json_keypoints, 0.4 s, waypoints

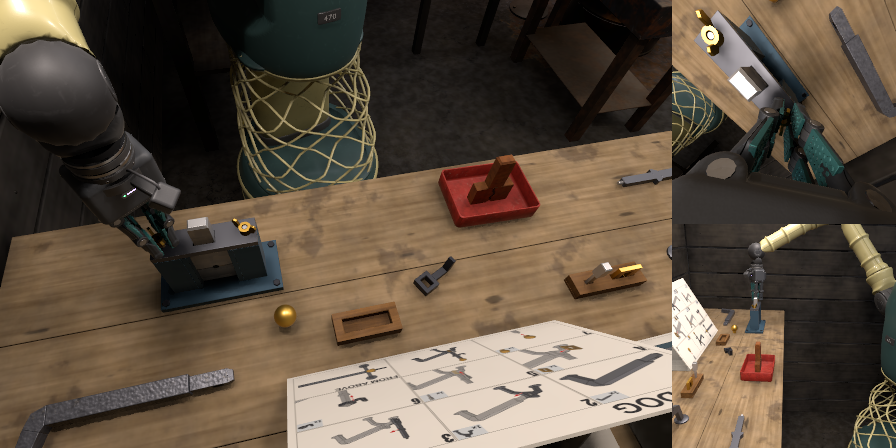R 694 -491 151, 0 0 -100, 35 -94 0, 12. Base. Camera 1058 -406 629, -48 25 -84, 43 90 1
{"arm": {"points": [693.9, -491.4, 271.2, 688.2, -476.2, 151.3, 699.4, -506.0, 151.2]}, "base": [0.0, 0.0, 0.000]}

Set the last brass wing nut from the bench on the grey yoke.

{"arm": {"points": [694.1, -491.9, 268.3, 693.7, -481.4, 148.3, 694.4, -501.7, 148.3]}, "base": [-0.1, 0.1, 0.000]}
